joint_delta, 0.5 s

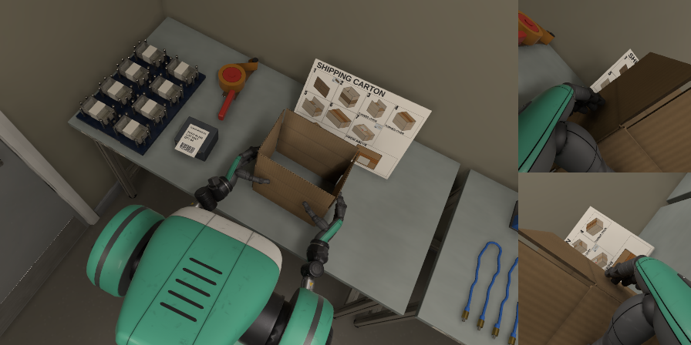R joints -24 10 -7 119 -72 -5 167, 457 -152 972, 73 68 0, 68 -73 0, 96, tips 16 -12 122, 21 105 124, 5 101 127, -12 107 121, -27 102 103. L joints -10 19 -20 111 -34 -4 136, 483 65 974, 52 -85 -1, -85 -52 -1, 96, tips 15 12 122, 22 -103 125, 4 -104 126, -12 -107 122, -28 -104 102. Torso joints 330. Base. Camera -67 -82 2122, 41 12 -91, 44 -90 8

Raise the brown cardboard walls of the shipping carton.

R488501514509521519487483t499505501i500502499m500487500 L492519504510511507505489t499494501i499512503m499507500r500501500l500500500
